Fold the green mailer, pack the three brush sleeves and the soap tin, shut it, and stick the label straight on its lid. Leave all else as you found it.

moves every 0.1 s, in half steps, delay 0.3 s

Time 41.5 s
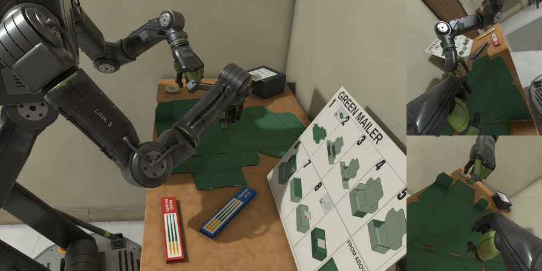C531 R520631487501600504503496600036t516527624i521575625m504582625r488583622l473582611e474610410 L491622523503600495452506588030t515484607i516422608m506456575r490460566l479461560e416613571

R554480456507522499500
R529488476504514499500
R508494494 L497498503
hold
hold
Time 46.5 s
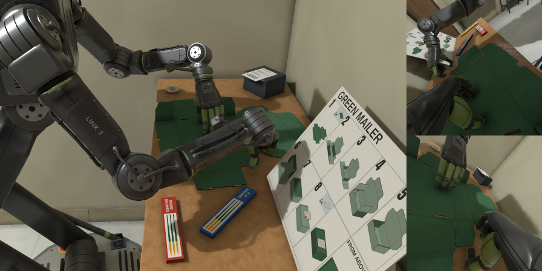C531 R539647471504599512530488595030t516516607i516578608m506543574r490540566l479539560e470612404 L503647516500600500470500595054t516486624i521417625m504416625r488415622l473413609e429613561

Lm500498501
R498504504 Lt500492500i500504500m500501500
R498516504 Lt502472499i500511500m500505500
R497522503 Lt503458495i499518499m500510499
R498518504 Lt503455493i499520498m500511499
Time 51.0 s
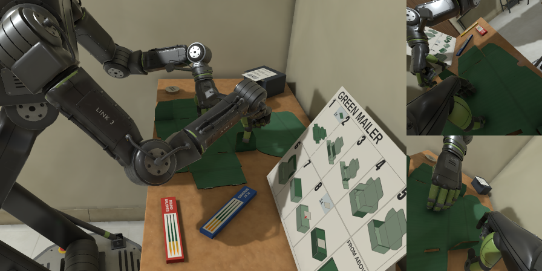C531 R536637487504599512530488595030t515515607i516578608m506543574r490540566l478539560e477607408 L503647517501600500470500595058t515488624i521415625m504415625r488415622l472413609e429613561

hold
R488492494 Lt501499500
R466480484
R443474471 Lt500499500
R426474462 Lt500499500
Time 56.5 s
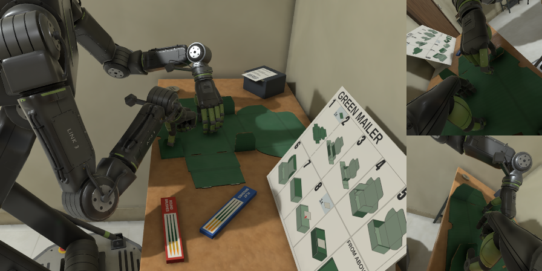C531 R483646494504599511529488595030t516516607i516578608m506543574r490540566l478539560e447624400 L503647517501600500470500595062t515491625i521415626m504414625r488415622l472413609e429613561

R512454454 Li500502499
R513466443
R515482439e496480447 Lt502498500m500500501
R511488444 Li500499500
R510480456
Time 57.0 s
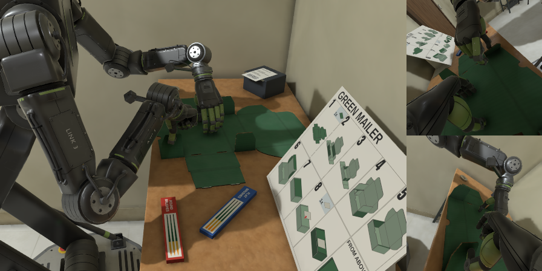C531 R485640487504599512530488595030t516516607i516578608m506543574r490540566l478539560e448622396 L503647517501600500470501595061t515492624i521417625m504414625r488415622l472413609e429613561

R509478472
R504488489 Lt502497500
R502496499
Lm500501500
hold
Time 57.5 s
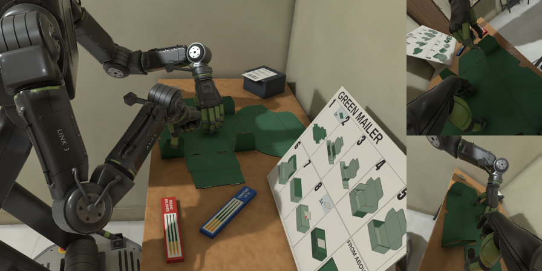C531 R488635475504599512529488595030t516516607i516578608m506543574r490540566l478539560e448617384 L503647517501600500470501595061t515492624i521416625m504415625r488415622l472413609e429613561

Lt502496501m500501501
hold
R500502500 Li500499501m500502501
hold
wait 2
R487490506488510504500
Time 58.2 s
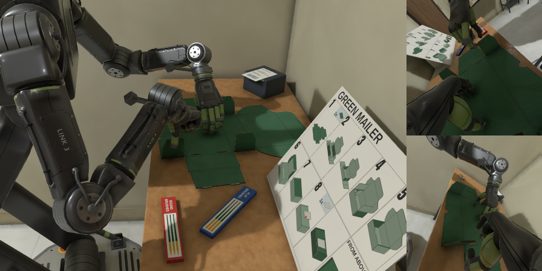C531 R488635475504599512529488595030t516516607i516578608m506543574r490540566l478539560e449617384 L503647517501600500470500595061t515492625i521416625m504414625r488415622l472413609e429613561

R470482517481522508500 Lt501496500m500503501
R454486545485534507500 Li500499499m500503500
R443502567493542503500
R446526564502538499500
R458548547508526494500 Lt501495499
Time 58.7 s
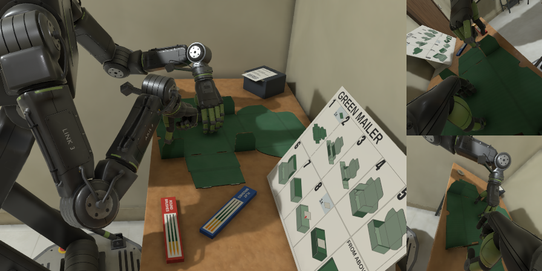C531 R483633477501600503540497591030t516516607i516578608m506543574r490540566l478539560e450619389 L503647517501600500470501595061t515492625i521416626m504415626r488415622l472413609e429613561

R474560521512512490500 Lt501495500
R488558504512502490500 Lt501495500m500504501
R496538498508500494500 Lm500505501
hold
hold
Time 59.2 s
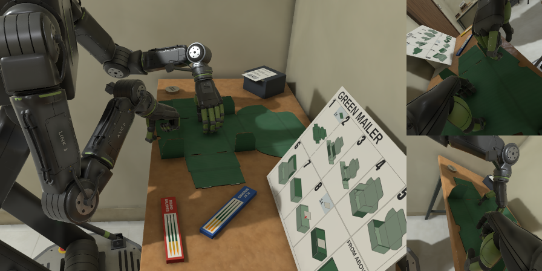C531 R473644490505600507561491579030t516516607i516578608m506543574r490540566l478539560e436627401 L503647517501600500470500595062t515491624i521415625m504414625r488415622l472413609e429613561

hold
Lt501494500
R500502500
R503512500 Lm500505500
R504524502 Lt501493500
R504522502
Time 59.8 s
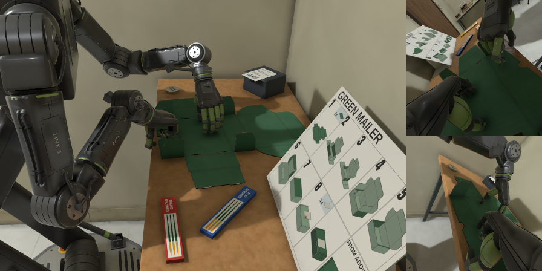C531 R472647490507599509561488578030t516516607i516578608m506543574r490540566l478539560e432626397 L503647517501600500470501595062t515492624i521415625m504415625r488415622l472413609e429613561

R504514502
R510506502 Lm500506501
R513504503
R510504502
R507504502 Lm501506500
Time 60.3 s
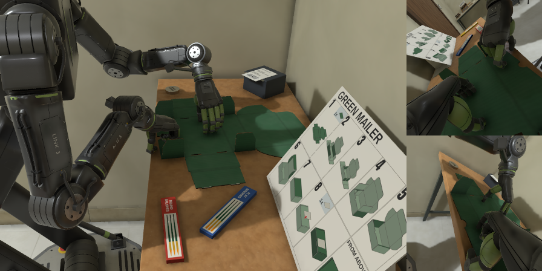C531 R473651490507599509561488578030t516516607i516578608m506543574r490540566l478539560e432626397 L503647517501600500470501595062t515492624i521415625m504415625r488415622l472413609e429613561

R510504502 Lt502493501
R513504503t499500500
R511502501 Lt502493501
R511500501 Lm500503500
R508494501 Lt502494500m500502500
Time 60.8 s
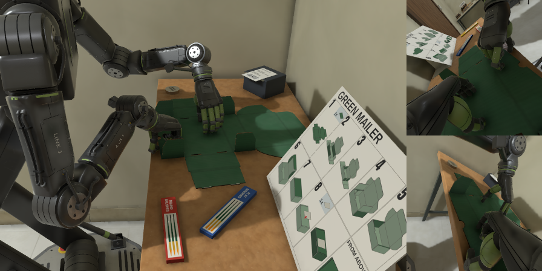C531 R475651491507599509561489578031t517515607i516578608m506543574r490540566l478539560e433626398 L503647517501600500470501595060t515491624i521415625m504416625r488415622l472413609e429613561

R508486501t497502500
R508476501t497503499
R510468502t496503499 Lt502495500m500501501
R514464504t496503498 Li500501501m500500501
R515466503t500500499 Lm500499501
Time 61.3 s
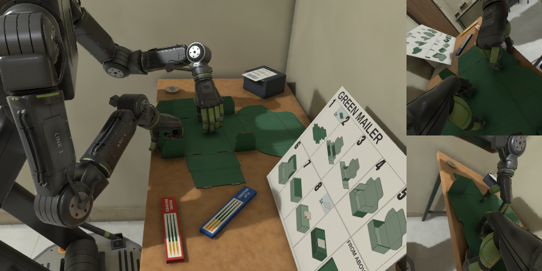C531 R475651491507599509561489578032t518514608i516578608m506543574r490540566l478539560e434626398 L503647517501600501470500595058t515490625i521415625m504418625r488415622l472413609e429613561

R517466505t502499500 Lt502496500m500498501
R521468506
R529474507 Lt502497500m500497501
R536478507
R542490507 Lt502498500i499501500m500496501
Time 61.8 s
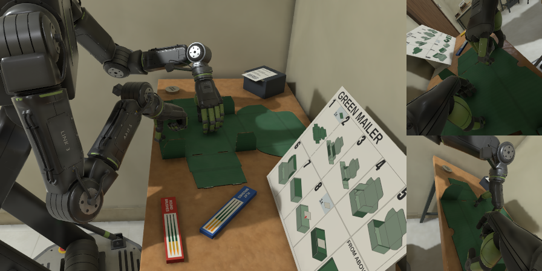C531 R479641491507599509561488578029t515517607i516578608m506543574r490540566l478539560e439626401 L503647517501600500470500595057t515489625i521415626m504418625r488415622l472413609e429613561

R545502507
R533506506 Lm500495501
R518500503 Lt503499500
R507498502 Lm500494501
R500498500
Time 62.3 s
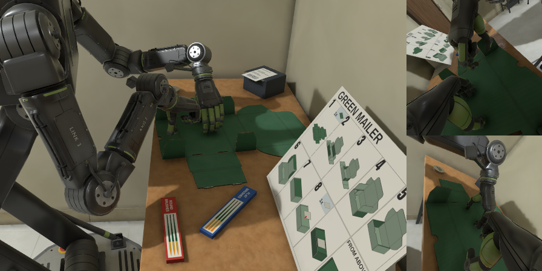C531 R489638493507599509561489578030t516516607i516578608m506543574r490540566l478539560e447625405 L503647517501600500470500595057t515489624i521415626m504418625r488415622l472413609e429613561

R483500495 Lm500493500
R465502492 Lt503500500m500493500
R456504490 Li499501499
R456502490
R472476494 Li500501500
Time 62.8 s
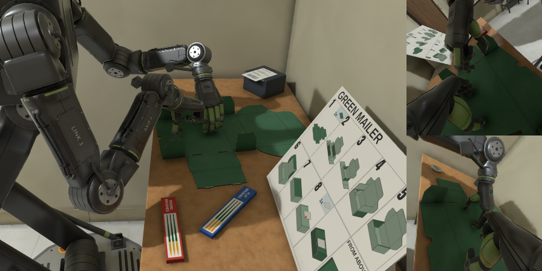C531 R491638494507599509561488578030t516516607i516578608m506543574r490540566l478539560e448625406 L503647517501600500470501595058t515489624i521415626m504418625r488415622l472413609e429613561

R492452499 Lt503500501
R501462502 Lm500499501
R501486502
R500498500500500500500 Lm499500501
Lt502501500m499501501
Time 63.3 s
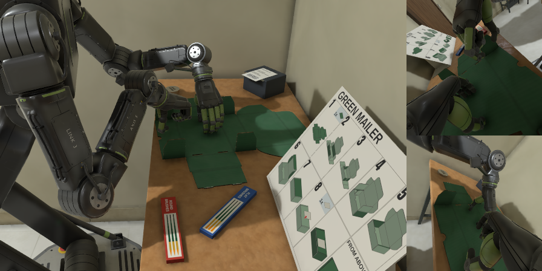C531 R482633492507599510561488578030t516516607i516578608m506543574r490540566l478539560e444626405 L503647517501600500470500595061t515490624i521416625m504413625r488415622l472413609e429613561

R496504498500502500500
R481524492500512500500 Lm499501501
R466546487500522500500 Li501499500m499502501
R463560486500522500500
R471566490500516500500
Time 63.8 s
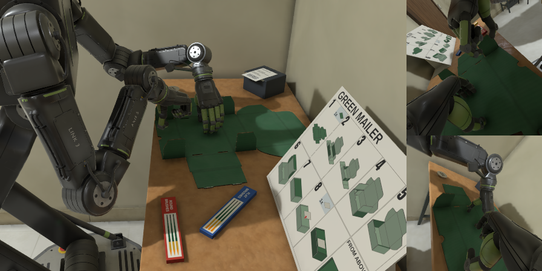C531 R481632492507599510561488578030t516516607i516578608m506543574r490540566l478539560e444626406 L503647517501600500470500595061t515491624i521417625m504413625r488415622l472413609e429613561

R486560496e467500478 Lm500502501
R497546500e489498483 Lt503500501
R504530502e497498493 Lm500503501
R504516502e497498497
R503506500
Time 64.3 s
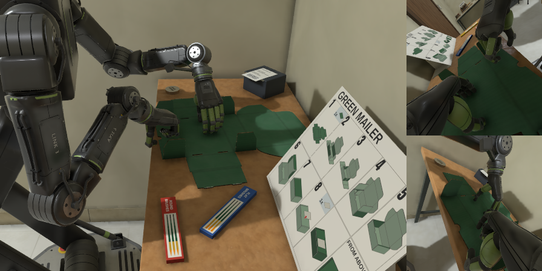C531 R474647489509599508573488568030t516516607i516578608m506543574r490540566l478539560e429628400 L503647517501600500470501595061t515491624i521416625m504414625r488415622l472413609e429613561

R503504500
R507504502 Lt503499500
R513504503 Lm500503500
Lm500504500
R507504502
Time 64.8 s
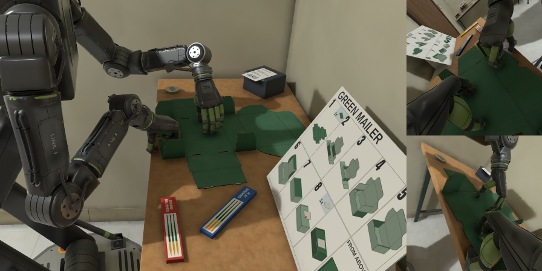C531 R475651489509599509572488568030t516516607i516578608m506543574r490540566l478539560e429627399 L503647517501600500470501595061t515491625i522416625m504414626r488415622l472413609e429613561

R510504502
R513504503
R511504501 Lm501504500
R508504501 Lt504498500
Rt498501500 Lm501505500
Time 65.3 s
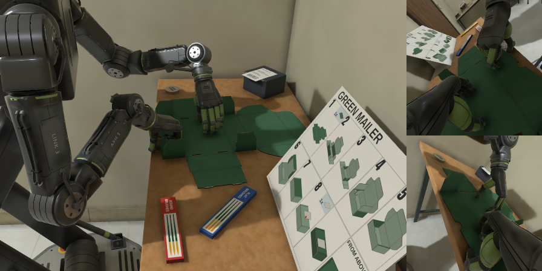C531 R476651490508599508572488568030t516516607i516578608m506543574r490540566l478539560e430627400 L503647516501600500470500595061t515492624i522416625m504414625r488415622l472413609e429613561

Li499500500
Rt497501500
Lm500504501
Lt504498501
R508502501t496502500
R508498501t496502499
R508494501
R507488502t497503499
R508478504 Lt504498500
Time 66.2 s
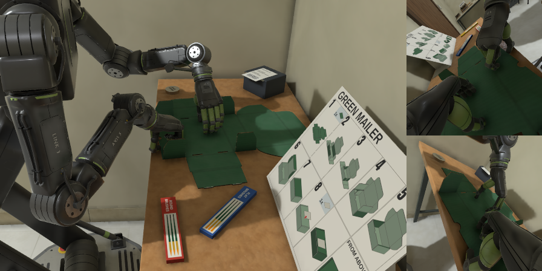C531 R477651490508599508573488568031t517514608i516578608m506543574r490540566l478539560e431627400 L503647517502600500470501595060t515491625i521416625m504416626r488415622l472413609e429613561

R511470504 Lm501502500
R514464504t498503498
R519462505 Lm501501500
R523460507
R528460509t498504497
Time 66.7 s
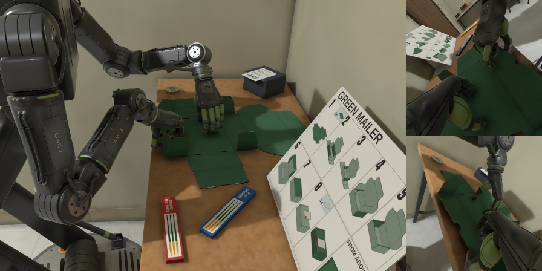C531 R478647490508599508573488568031t515514608i516578608m506543574r490540566l478539560e432628401 L503647517502600500470500595060t515491624i521416625m504417625r488415622l472413609e429613561

R534464511 Li501500500m500500501
R541472513t499504497
R549486512 Lm500499500
R553500514
R542510510t499501499 Li500500501m501498501
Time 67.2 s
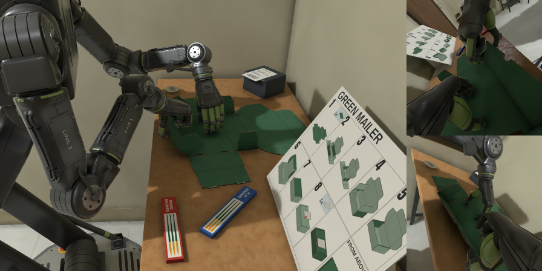C531 R483639491508599508573488568030t515516607i516578608m506543574r490540566l478539560e439627406 L503647517501600500470500595059t515490624i520415625m504417625r488415622l472413609e429613561

R523504507 Lm501498501
Rt499499500
R503498500t499499500 Lt505500500m500497500
R486498496t499499500 Li500501500
R471500493t500499500
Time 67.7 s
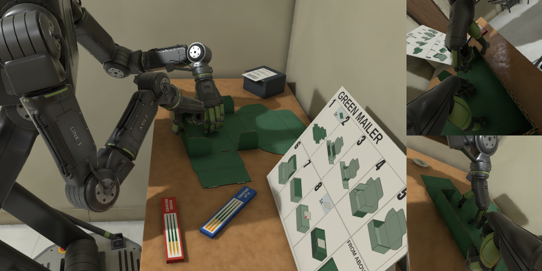C531 R493638494508599508572488568028t515518606i516578608m506543574r490540566l478539560e445626410 L503647517501600500470501595059t515490624i521415626m504417625r488415622l472413609e429613561

R458502490t500499500
R454500488 Lt505500501m500499501
R470474491
R490450498t500499500 Li499501500
R498460501
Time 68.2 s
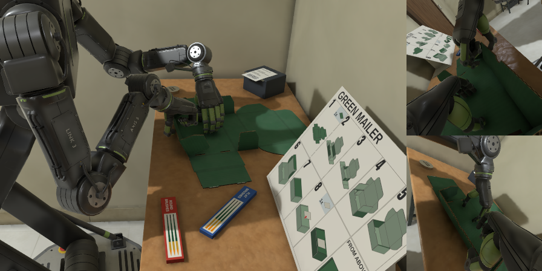C531 R486639492509599509572488568030t515516607i516578608m506543574r490540566l478539560e441627408 L503647517501600500470501595060t515490624i521415626m504415625r488415622l472413609e429613561

Lm499499500
Lt505500500
R502498499 Li500500499
R503496497
R516480485500496500500
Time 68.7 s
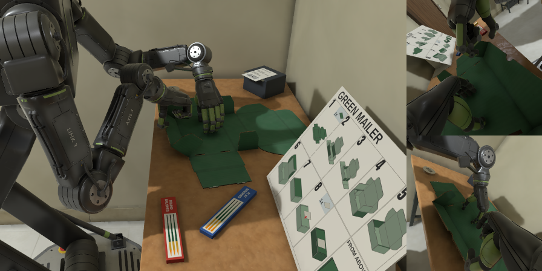C531 R483632491509599509572488568030t515516607i516578608m506543574r490540566l478539560e441627410 L503647517501600500470500595060t515490625i521416626m504415625r488415622l472413609e429613561

R532466466500490500500 Lt505501501
R550460447500482500500 Li500500501m500500501
R563464431500478500500
R570476425500476500500
R572492424500474500500 Lt505501500
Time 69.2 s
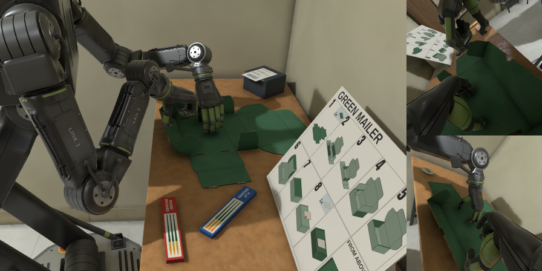C531 R488627486508599509569488572030t515515607i516578608m506543574r490540566l478539560e445626407 L503647517501600500470500595060t515490624i521416625m504415625r488415622l472413609e429613561

R573498422500474500500 Li500499500
R573498422500474500500
R571498422500476500500
R567504427500476500500 Li500498500
R551530443500482500500
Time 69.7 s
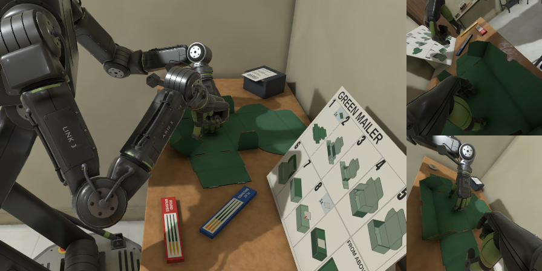C531 R508623465506599510550488586030t515515607i516578608m506543574r490540566l478539560e456615386 L503647517501600500470500595060t515491625i521417625m504416625r488415622l472413609e429613561

R534558462500488500500
R515576483500494500500 Lt505500500
R503580497
R498574501 Li500497500
R498562501
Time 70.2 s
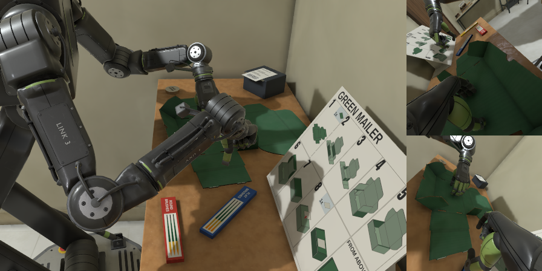C531 R522632449504599511535488593030t515515607i516578608m506543574r490540566l478539560e458607376 L503647517501600500470500595060t515491624i521417625m504416625r488415622l472413609e429613561

R498536501
R498510501
Li500497500m499499501
hold
hold
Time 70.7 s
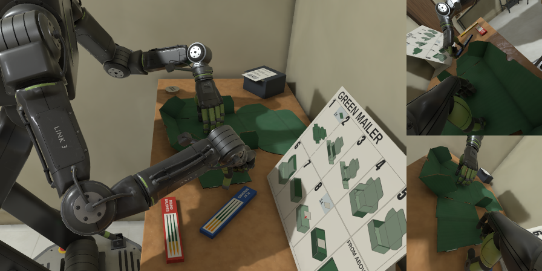C531 R522647449504599511534488593030t515515607i516578608m506543574r490540566l478539560e453611378 L503647517501600500470501595060t515491624i521416625m504416625r488415622l472413609e429613561

Li500497500
hold
R497496503
Lt505499500i500499500
R498498501 Li500501500m500498501
Lt505499501
hold
R498506501
R497518503 Li500501500m499498501
R497522505 Li500502500
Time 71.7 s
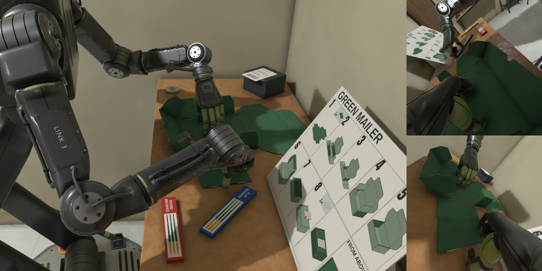C531 R522647449504599511534488593030t515515607i516578608m506543574r490540566l478539560e453611378 L503647517501600500470501595061t515491624i521414625m504416625r488415622l472413609e429613561

R498518507 Lt505499500
R496510508e496510511 Li500502500
R494504512 Li500502500
R494504515t501500500
R494502515
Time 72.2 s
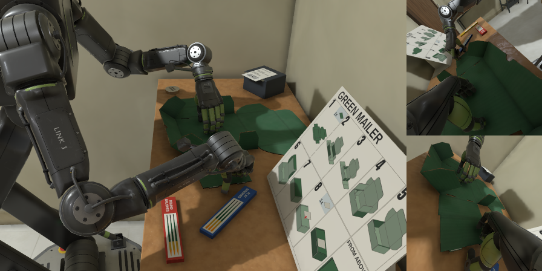C531 R521651450504599511534488593030t515515607i516578608m506543574r490540566l478539560e452612379 L503647517501600500470500595061t515491625i521415625m504416625r488415622l472413609e429613561

R496500514t502500500
R494494515 Lt505498500m500497501
R494488518
R492482519t504502499
R491476520503496500500
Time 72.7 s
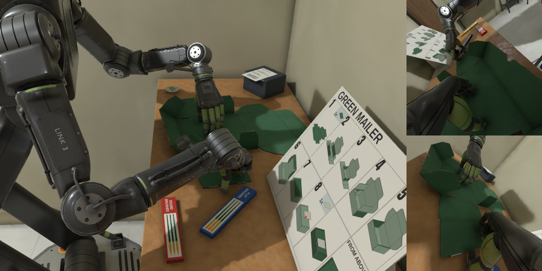C531 R521651452504599510534489593032t514514607i516578608m506543574r490540566l478539560e452613381 L503647517501600500470500595061t515492624i521416625m504416625r488415622l472413609e429613561

R490470523503492500500t505504498 Lt503496501m499495502
R489466527501486502500t505504498
R488464523500478500500t501501500 Li500498500
R486468524500472500500t498499500 Lt501496500m500495501
R484472528500470500500
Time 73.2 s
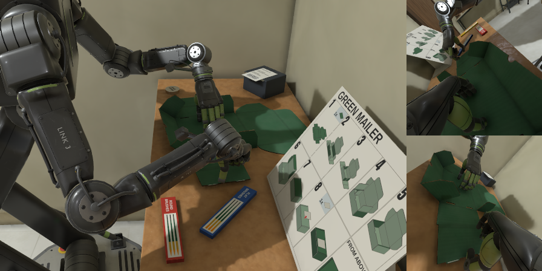C531 R519647455504599512531488594030t516516607i516578608m506543574r490540566l478539560e454613382 L503647517501600500470501595060t517492624i521417625m504417625r488415622l472413609e429613562

R484480528500468500500 Lt500496500
R486494524500468500500
R490502516500476500500 Lt499496500
R495504507
R499502498500496500500
